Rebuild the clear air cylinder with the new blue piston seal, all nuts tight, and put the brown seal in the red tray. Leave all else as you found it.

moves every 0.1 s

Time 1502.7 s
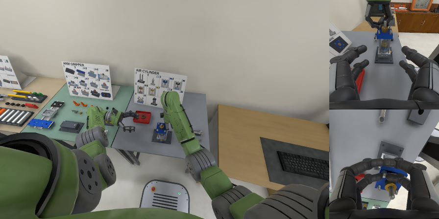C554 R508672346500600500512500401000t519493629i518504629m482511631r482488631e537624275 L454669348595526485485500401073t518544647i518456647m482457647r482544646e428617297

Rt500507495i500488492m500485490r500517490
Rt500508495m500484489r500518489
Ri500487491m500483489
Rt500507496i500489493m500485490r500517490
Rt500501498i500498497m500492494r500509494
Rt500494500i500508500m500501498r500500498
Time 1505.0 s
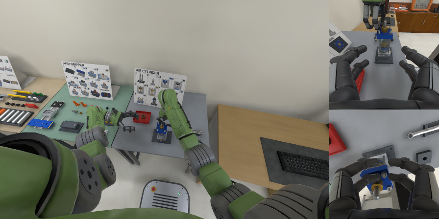C554 R506672349500600500591500459015t519484630i518515630m482516631r482485630e535619278 L453669348595526485485500401073t518544647i518456647m482457647r482544646e428617297

hold
Ri500495500m500495500r500505500
Rt500503500i500495500m500495500r500505500
Rt500503500i500495500m500499500r500499500
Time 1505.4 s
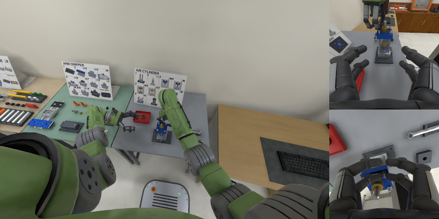C554 R506672349500600500591500459005t519489630i518510631m482512631r482488631e535619278 L453669348595526485485500401073t518544647i518456647m482457647r482544646e428617297

Rt500503500i500495500m500500499r500500499
Rt500504500i500496500m500500499
Rt500504500i500497500
Rt500502500i500499500
Rt500502497i500494496m500494497r500506497
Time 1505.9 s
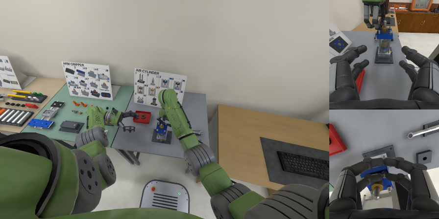C554 R506672349500600500591500459000t519493631i518506632m482512631r482488630e535619278 L453669348595526485485500401073t518544647i518456647m482457647r482544646e428617297

Rt500501497
Rt500503498i500493496m500493497r500507497
R503499498500510500500i500493497m500492497r500508497
R505499496500528500500t500504498i500493496m500491496r500508496
R506500495500543500500t500505497i500492495m500491495r500509495
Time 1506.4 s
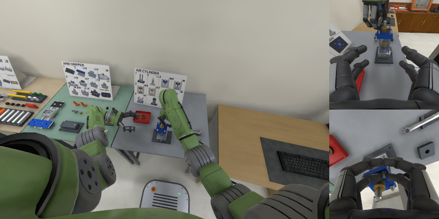C554 R507672349500600500578500437000t519493630i518504630m482511631r482488631e535620278 L454669348595526485485500401073t518544647i518456647m482457647r482544646e428617297

R506500493500548500500i500491495m500490495r500510495
R505500492500548500500t500506497i500491494m500489494r500511494
R504500492500548500500t500506496i500490493m500488493r500512493
R503500493500539500500t500507496i500489493r500513493
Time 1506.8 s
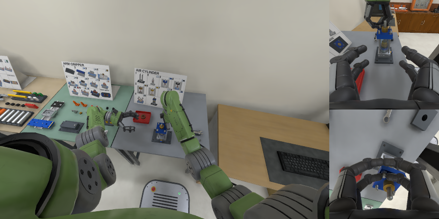C554 R508672346500600500521500402000t519493630i518504630m482511631r482488631e536624275 L453669348595526485485500401073t518544647i518456647m482457647r482544646e428617297

R502500495500520500500m500487492r500514492
Rt499508495i500488492m500486492
Ri500487491m500485491r500515491
Rt500509494i500486490m500485490r500516490
Rt500507495i500488492m500486491r500515491
Rt500501498i500497496m500493495r500508495
Rt500494500i500507500m500501499r500500499
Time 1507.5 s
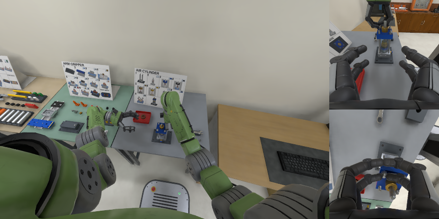C554 R508672345500600500511500401000t518492630i518504630m482511631r482488631e537624275 L454669348595526485485500401073t518544647i518456647m482457647r482544646e428617297

Rt500492501i500511501m500504500r500497500
Rt500493501m500505500r500496500
hold
Ri500503500m500502500r500498500
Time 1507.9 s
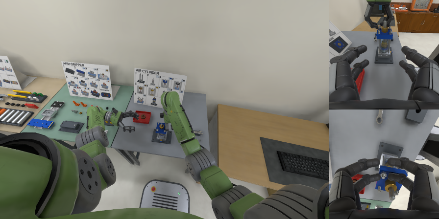C554 R508672345500600500511500401014t518485630i518515631m482515631r482484631e536624275 L453669348595526485485500401073t518544647i518456647m482457647r482544646e428617297

hold
R500499501500490500500r500501500
R500499503500471500500
R499499505500457500500
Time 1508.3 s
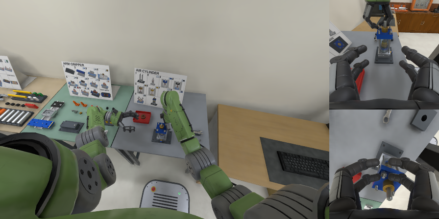C554 R508672346500600500536499407015t518485630i518516631m482516631r482485631e536623276 L453669348595526485485500401073t518544647i518456647m482457647r482544646e428617297

R497499505500452500500
R496499505501451500500
R495499504501451501500
R496499502500462501500
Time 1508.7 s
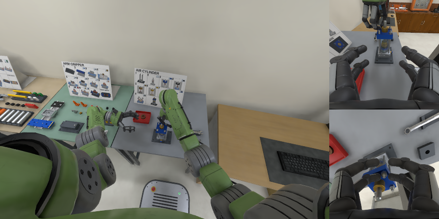C554 R506672349500600500587500451015t518485630i518516631m482516631r482485631e535620278 L453669348595526485485500401073t518544647i518456647m482457647r482544646e428617297

R498499500500481500500
hold
hold
hold
Rt500505500i500495500m500495500r500505500
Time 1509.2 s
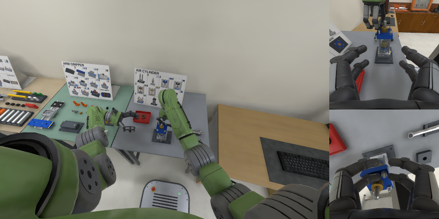C554 R506672349500600500591500459015t518485630i518516631m482516631r482485631e535619278 L453669348595526485485500401073t518544647i518456647m482457647r482544646e428617297

R502499499
Ri500495500m500495500r500505500
Rt500503500i500495500m500495500r500501500
Rt500503500i500495500m500499500r500500499
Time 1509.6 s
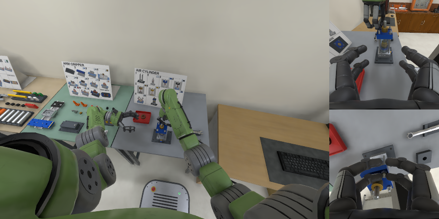C554 R506672349500600500591500459004t518490630i518510631m482511631r482488631e535619278 L454669348595526485485500401073t518544647i518456647m482457647r482544646e428617297

Rt500503500i500495500
Rt500504500i500495500m500500499
Rt500504500
Rt500501499i500497498m500496498r500504498
Rt500507494i500487490m500486492r500514492
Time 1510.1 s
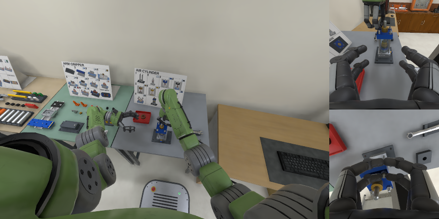C554 R506672349500600500591500459000t518493631i518506631m482511631r482487631e535619278 L453669348595526485485500401073t518544647i518456647m482457647r482544646e428617297

Rt500514488i500477480m500476483r500524483
Rt500519484i500472474m500469474r500531475
R502499498500510500500i500472474
R504499496500529500500
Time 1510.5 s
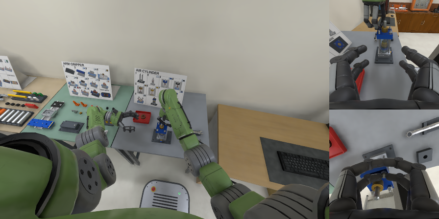C554 R506672349500600500587500450000t518495629i518504629m482511631r482487631e535620278 L453669348595526485485500401073t518544647i518456647m482457647r482544646e428617297

R506499494500543500500t501517486i500473476
R506499493500548500500r500531474
R505499492500549500500m500469473
R504499492500549500500t499517486
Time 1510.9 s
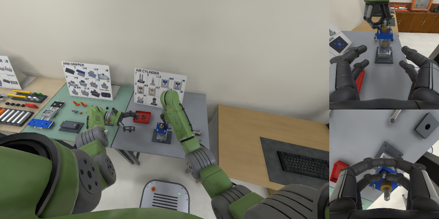C554 R508672346500600500536500407000t519495629i518504629m482511631r482487631e536623276 L453669348595526485485500401073t518544647i518456647m482457647r482544646e428617297

R503499493500538500500
R502499496500520500500
hold
hold
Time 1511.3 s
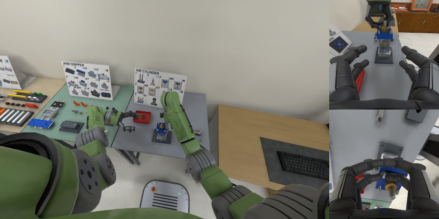C554 R508672345500600500511500401000t518495629i518504629m482511631r482487631e537624275 L454669348595526485485500401073t518544647i518456647m482457647r482544646e428617297

Rt501517486m500470474r500531474
Rt501511490i500481484m500476481r500525481
Rt501500498i500497496m500491493r500510493
Rt500491501i500510501m500503499r500499499
Rt500491502i500512502m500505499r500497499
Rm500506500
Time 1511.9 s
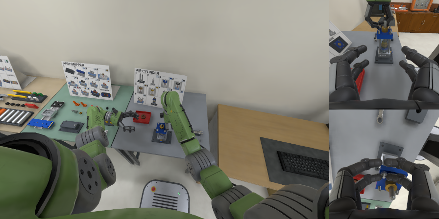C554 R509672345500600500511500401007t518488630i518510629m482512630r482487630e537624275 L454669348595526485485500401073t518544647i518456647m482457647r482544646e428617297

hold
Rm500501500
R500500499500497500500
R499500502500481500500
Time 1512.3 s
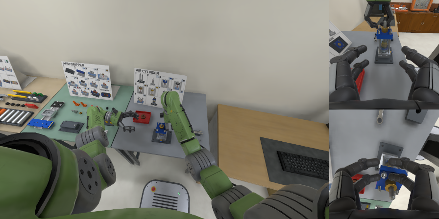C554 R508672346500600500511500401015t519485631i518515630m482516630r482484630e536624275 L453669348595526485485500401073t518544647i518456647m482457647r482544646e428617297

R499499504500463500500
R498498506500453500500
R497500505501451500500
R495500504501452501500
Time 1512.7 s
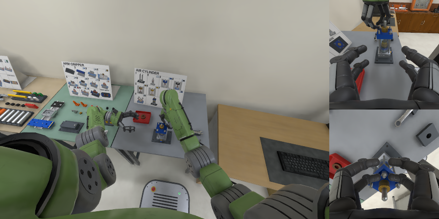C554 R507672348501600500559499419015t519485631i518516631m482516630r482484630e535621277 L453669348595526485485500401073t518544647i518456647m482457647r482544646e428617297

R495500502500455501500
R497498501500471500500
R500499499500488500500
R501499499
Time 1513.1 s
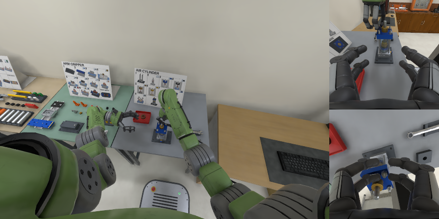C554 R506672349500600500592500460015t519485631i518516631m482516630r482484630e535619278 L453669348595526485485500401073t518544647i518456647m482457647r482544646e428617297

hold
R501498499
R501495499
R502491499501501500500
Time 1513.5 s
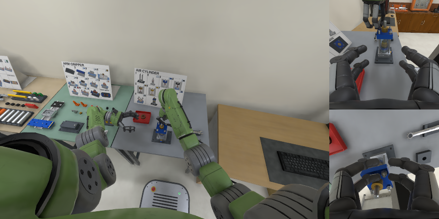C554 R506671349500600500592500460015t519485631i518516631m482516630r482484630e535619278 L453669348595526485485500401073t518544647i518456647m482457647r482544646e428617297

R504485498501503500500
R508482497500506500500
R514484496500511500500
R517489496500514500500
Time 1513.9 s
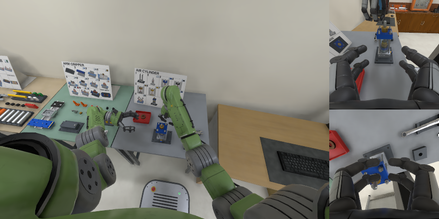C554 R509665349500600501588500452015t519485631i518516631m482516630r482484630e536618277 L454669348595526485485500401073t518544647i518456647m482457647r482544646e428617297

R513495497500510500500
hold
hold
R500499498
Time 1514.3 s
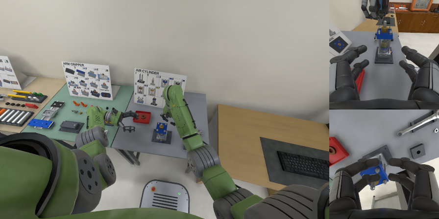C554 R511664348500600501583500444015t519485631i518516631m482516630r482484630e537618277 L453669348595526485485500401073t518544647i518456647m482457647r482544646e428617297

hold
hold
R511499497500508500500t500499500i500501500m500501500r500499500
R520498495500516500500
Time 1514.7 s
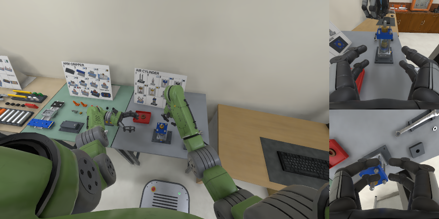C554 R513664348500600501581500441015t519484631i518516631m482516630r482484630e538618276 L454669348595526485485500401073t518544647i518456647m482457647r482544646e428617297

R523499494500520500500
R521502494500520500500t500499500i500501500
R518504494500520500500
R516506493500520500500
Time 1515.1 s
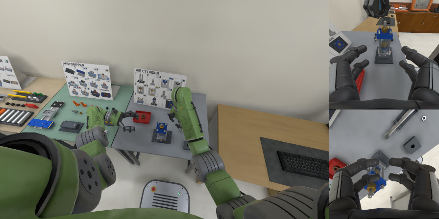C554 R522665345500600501558501419018t519483631i518517631m482517630r482483630e541621273 L453669348595526485485500401073t518544647i518456647m482457647r482544646e428617297

R515506493500520500500
R516507493499520500500
R516506493500520500500
R516507493500520500500
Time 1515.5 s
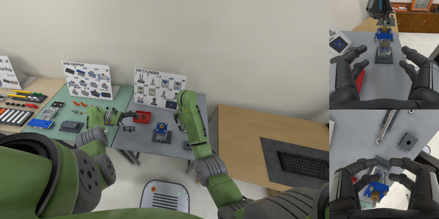C554 R528668343500600501532501405018t519483631i518517631m482517630r482483630e544624270 L453669348595526485485500401073t518544647i518456647m482457647r482544646e428617297

R515507493500520500500
R515506493500520500500
R516506493500520500500
R516507493500519500500
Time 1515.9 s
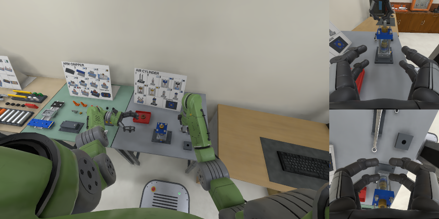C554 R534671340500600500504500400018t519483631i518517631m482517630r482483630e546627267 L453669348595526485485500401073t518544647i518456647m482457647r482544646e428617297

R516507493500519500500
R515507493500520500500
R516507493500520500500
R516506493500520500500
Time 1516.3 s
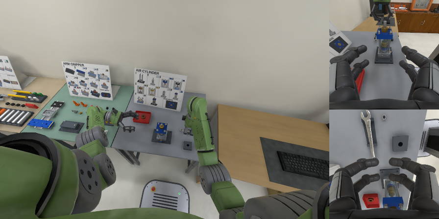C554 R539674338500600501479501402018t519483631i518517631m482517630r482483630e548630263 L453669348595526485485500401073t518544647i518456647m482457647r482544646e428617297

R516506494500520500500
R515507494500520500500
R514508493499520500500
R513508494500520500500
